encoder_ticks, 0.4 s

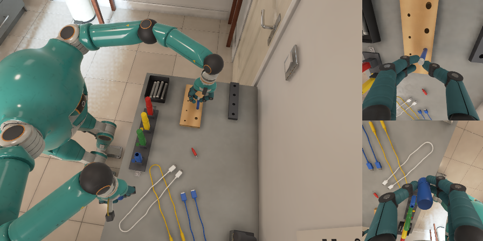R joints 125 99 -69 112 113 -103 -155, 439 -337 193, 0 0 -100, -94 -34 0, 16, tips 0 -16 145, 12 15 145, -12 18 146. L joints 129 40 -87 46 -72 98 35, 647 124 103, -12 0 -99, 99 1 -12, 8, tips 0 8 142, 12 -14 145, -12 -21 146. Torso joints 329. Base. Camera 639 -433 948, -6 46 -89, 99 15 2
3475,3178,1257,3322,3330,871,285,16,0,-16,145,12,15,145,-12,18,146,3517,2501,1059,2573,1232,3165,2444,8,0,8,142,12,-14,145,-12,-21,146,329,0,0,2048

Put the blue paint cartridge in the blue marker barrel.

3475,3178,1257,3322,3330,871,285,1,0,-1,139,12,8,143,-12,0,138,3519,2500,1059,2571,1233,3167,2444,0,0,-2,138,12,-3,140,-12,-20,146,329,0,0,2048
